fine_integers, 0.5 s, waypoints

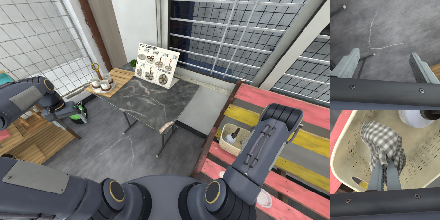R 404 -617 174, 0 0 -100, 99 17 0, 5. L 372 456 437, 0 0 -100, -42 91 0, 84. Base. Head 0 48. Camera 51 -1 898, 67 0 -75, 0 -100 0
40404,-61667,17379,-20225,-23977,27,539,37223,45585,43734,6774,-30644,-19,8389,0,0,0,-16,8394

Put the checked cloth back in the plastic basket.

40513,-61636,9047,-20276,-24025,63,434,37219,45598,43725,6761,-30656,-12,8389,-37,-40,3,6,8392
